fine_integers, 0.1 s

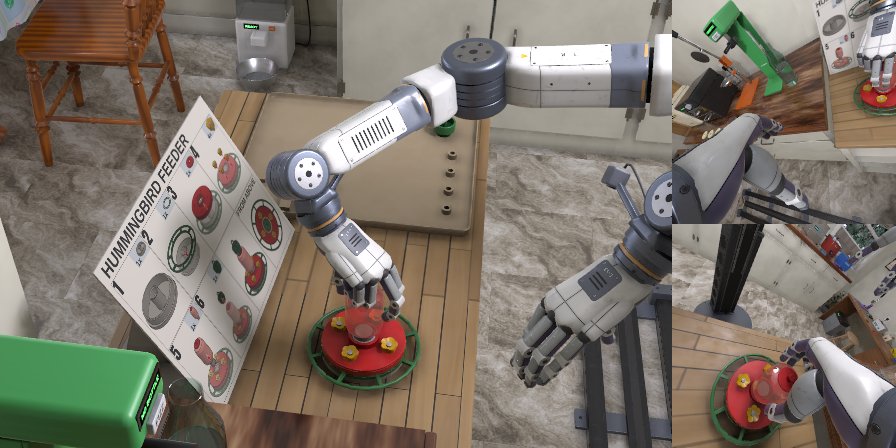R 586 -248 118, -1 0 -100, -58 82 1, 68, tips 15 5 124, 24 88 125, 6 88 125, -10 40 66, -22 39 59. L 457 47 272, 0 0 -100, -100 0 0, 96, tips 15 12 123, 21 -106 124, 4 -106 125, -13 -107 122, -28 -104 102. Base. Camera 958 630 1099, -26 -70 -66, -94 35 0
58590,-24827,11787,9512,-29856,-90,6778,1535,522,12441,2426,8833,12540,614,8766,12519,-960,3994,6570,-2165,3890,5929,45678,4679,27240,-22212,22213,-2,9600,1504,1198,12309,2111,-10565,12424,400,-10619,12530,-1255,-10691,12154,-2815,-10437,10222,0,0,0

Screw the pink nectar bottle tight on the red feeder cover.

58629,-24811,11785,9493,-29859,-59,4424,1536,1722,12441,2326,7633,12540,614,7566,12519,-963,4037,6553,-2150,3891,5935,45676,4658,27248,-22215,22214,-1,9600,1502,1196,12309,2112,-10564,12424,399,-10618,12530,-1257,-10692,12154,-2817,-10436,10223,-2,-2,0
